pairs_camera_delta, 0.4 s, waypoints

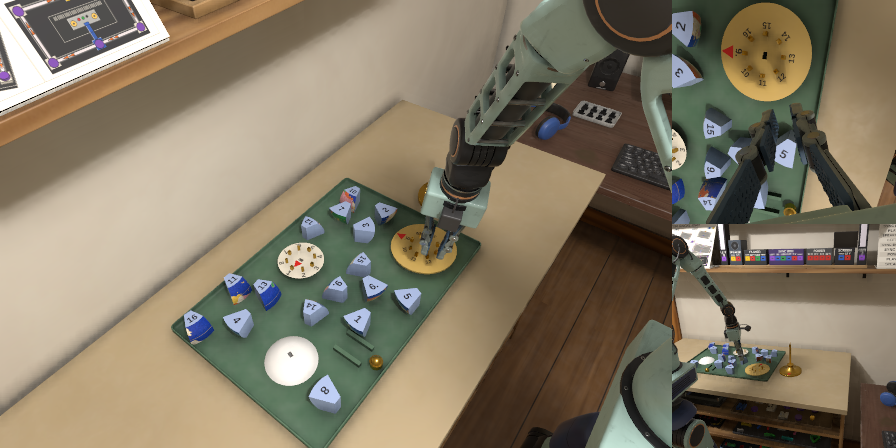R 188 43 889, -4 56 83, 95 27 -14, 18. Base. Camera 791, -3 -70 -72

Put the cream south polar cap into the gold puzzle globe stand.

position x=-43 y=+81 z=-59 rotation rx=-8.2 ry=+13.5 rz=+11.4 | base forward=+0 left=+0 turn_left=+0.0
